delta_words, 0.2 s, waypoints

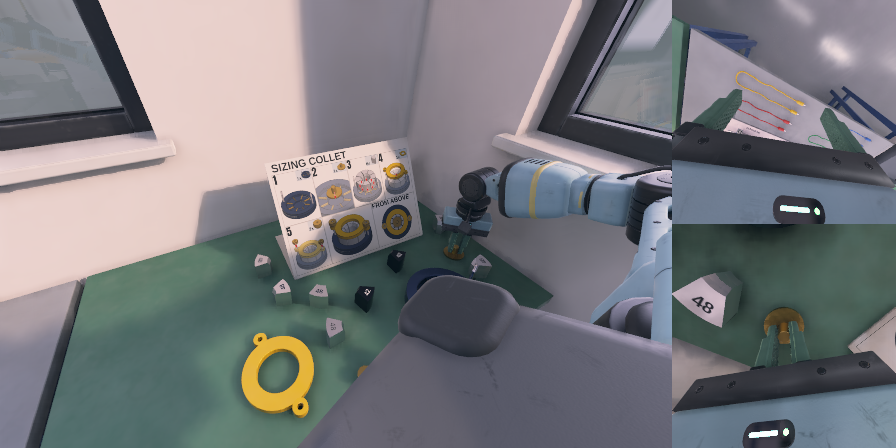R 341 515 548, 0 100 0, -95 0 30, 15. L -629 231 -278, 0 100 0, -71 0 -71, 110. Base. Head -45 38. Camera 538, 0 62 79, 100 0 0

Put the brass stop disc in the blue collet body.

R right 0 close 15
